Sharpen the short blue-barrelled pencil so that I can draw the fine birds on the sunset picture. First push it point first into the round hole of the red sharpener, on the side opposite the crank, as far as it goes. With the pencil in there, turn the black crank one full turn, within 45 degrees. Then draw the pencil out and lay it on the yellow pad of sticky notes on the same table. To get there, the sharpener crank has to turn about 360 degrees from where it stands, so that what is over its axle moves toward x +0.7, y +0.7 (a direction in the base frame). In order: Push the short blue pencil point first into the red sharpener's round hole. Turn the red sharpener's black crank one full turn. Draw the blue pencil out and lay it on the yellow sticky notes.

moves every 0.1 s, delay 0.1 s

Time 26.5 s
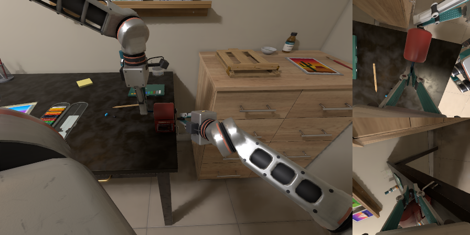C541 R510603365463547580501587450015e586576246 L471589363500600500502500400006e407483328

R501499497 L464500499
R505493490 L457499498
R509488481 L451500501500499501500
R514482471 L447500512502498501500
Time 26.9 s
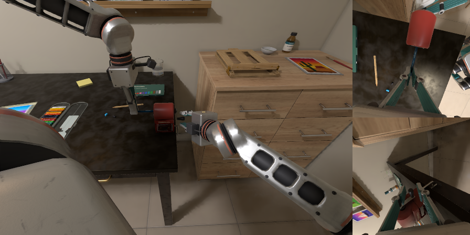C541 R510602363464547580501587450035e587576246 L460589363501600500502500400006e398484323

R517479464 L443501525503496502500
R517478462 L441501537505493503500
R516480465 L440501544507492504500
R512485474 L440501547508491504500
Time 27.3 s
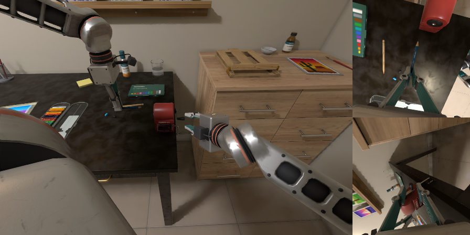C541 R515596353464547581501587450035e596575240 L443589371500600503507503400006e390486317

R508490483 L441501548508491504500
L441502549507492504500
L441503550507492504500
R500499499 L442503550507492504500e493513508
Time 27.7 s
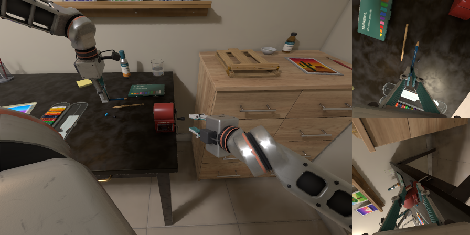C541 R518593347464547581501587450035e602573237 L425590386497599510516511402006e387487315

L442503550507492503500
L442503550507492503500
L442504550507493503500
L443505550507493503500
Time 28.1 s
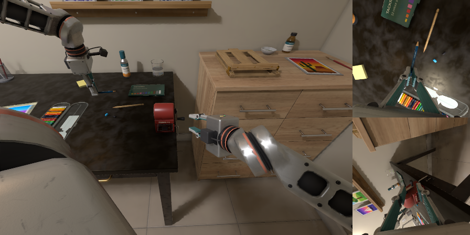C541 R518593347464547580501587450035e603573237 L408591401493598516524518404006e385492318

L443505550507492503500
L443505550507492503500
L443506550508491504500
L443508550508491504500
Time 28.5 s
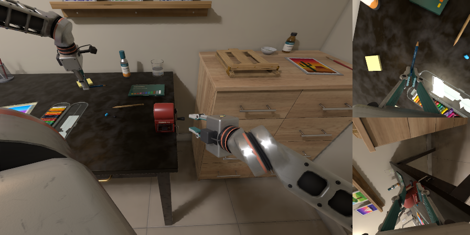C541 R518593347464547580501587450035e602573237 L390593417489597522531524408006e383499324

L444509551509491504500
L444510551510490504500
L444512551511489504500
L446515548512487505500
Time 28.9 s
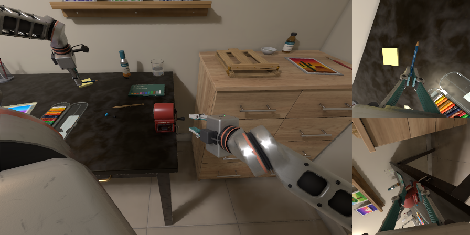C541 R518593347464547580501587450035e602573236 L373595433484594529539533414006e384510331

L450517545513485505500e506548524
L457519536513485505500e505542520
L466519528512487505500e505533514
L477519518509491504500e504524510
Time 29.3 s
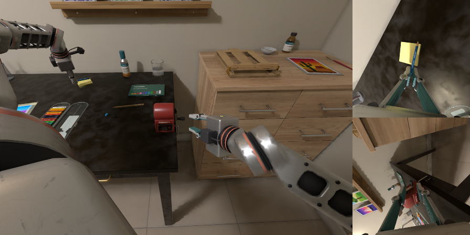C541 R518593347464547580501587450035e603573236 L359601446475590536549544425006e386524339

L487518512e503519508
L493514507
L496510504501499500500
L498506501
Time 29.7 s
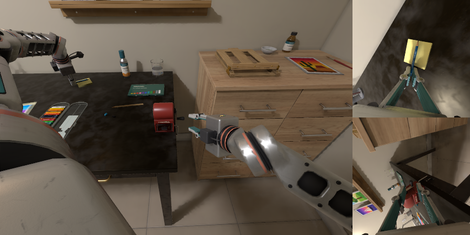C541 R518592347464547580501587450035e602573236 L354606449470587540552550431006e387530342

hold
hold
L500500500
hold
